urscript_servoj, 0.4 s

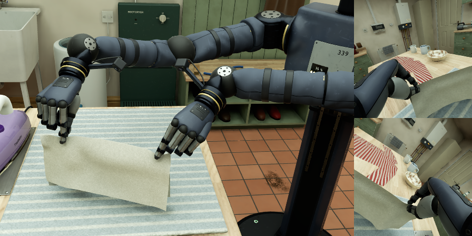R joints 79 27 -31 30 72 -58 -42, 806 -348 158, 31 15 -94, 85 40 34, 0, tips 13 35 125, 18 48 125, 6 45 66, -10 42 58, -22 41 53. L joints 93 -7 -97 63 -149 69 -64, 708 -150 157, 49 -30 -81, -84 -40 -36, 0, tips 16 -37 126, 17 -52 126, 7 -44 68, -10 -42 60, -22 -40 55. Torso joints 693. Camera 1215 257 597, -71 -52 -48, -61 79 5
servoj([1.3782, 0.4741, -0.5330, 0.5159, 1.2508, -1.0188, -0.7264]) # right
rq_move(255) # right
set_thumb([0.013, 0.035, 0.125]) # right
set_index([0.018, 0.048, 0.125]) # right
set_middle([0.006, 0.045, 0.066]) # right
set_ring([-0.010, 0.042, 0.058]) # right
set_little([-0.022, 0.041, 0.053]) # right
servoj([1.6152, -0.1265, -1.6894, 1.0993, -2.6027, 1.2112, -1.1189]) # left
rq_move(255) # left
set_thumb([0.016, -0.037, 0.126]) # left
set_index([0.017, -0.052, 0.126]) # left
set_middle([0.007, -0.044, 0.068]) # left
set_ring([-0.010, -0.042, 0.060]) # left
set_little([-0.022, -0.040, 0.055]) # left
set_torso([0.693])

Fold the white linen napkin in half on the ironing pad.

servoj([1.3603, 0.4870, -0.5318, 0.5501, 1.2502, -1.0222, -0.7108]) # right
set_thumb([0.016, 0.045, 0.123]) # right
set_index([0.019, 0.041, 0.122]) # right
set_ring([-0.011, 0.042, 0.058]) # right
set_little([-0.021, 0.040, 0.053]) # right
servoj([1.6138, -0.1278, -1.6912, 1.1080, -2.6058, 1.2188, -1.1115]) # left
set_thumb([0.015, -0.047, 0.123]) # left
set_index([0.018, -0.045, 0.123]) # left
set_middle([0.007, -0.044, 0.067]) # left
set_ring([-0.010, -0.042, 0.059]) # left
set_little([-0.021, -0.040, 0.055]) # left
